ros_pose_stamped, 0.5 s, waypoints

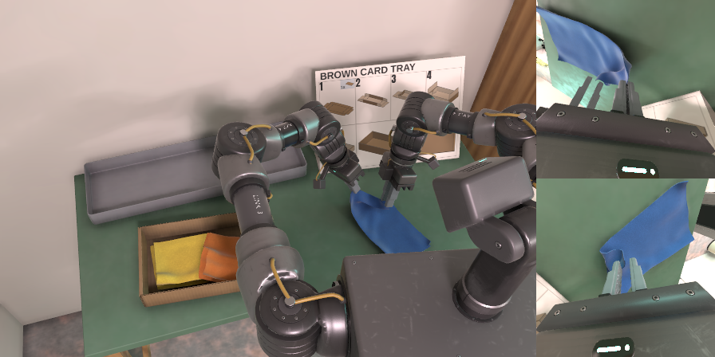R 545 -47 58, -27 18 -95, -95 -19 24, 16. L 578 41 77, -5 -43 -90, 80 52 -29, 2. Base. Camera -242 295 1203, 61 -2 -79, -6 -100 -2
right_pose: {position: {x: 0.5454, y: -0.0466, z: 0.0576}, orientation: {x: 0.752, y: -0.638, z: -0.163, w: 0.021}}
right_gripper: {position: 0.0157}
left_pose: {position: {x: 0.5785, y: 0.0405, z: 0.0770}, orientation: {x: 0.444, y: 0.869, z: -0.207, w: 0.075}}
left_gripper: {position: 0.0019}
base: {forward: 0.0000, left: 0.0000, turn_left: 0.000}

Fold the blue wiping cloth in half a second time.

right_pose: {position: {x: 0.5353, y: -0.0481, z: 0.0715}, orientation: {x: 0.815, y: -0.564, z: -0.131, w: -0.007}}
right_gripper: {position: 0.0187}
left_pose: {position: {x: 0.5785, y: 0.0406, z: 0.0771}, orientation: {x: 0.443, y: 0.869, z: -0.207, w: 0.075}}
left_gripper: {position: 0.0002}
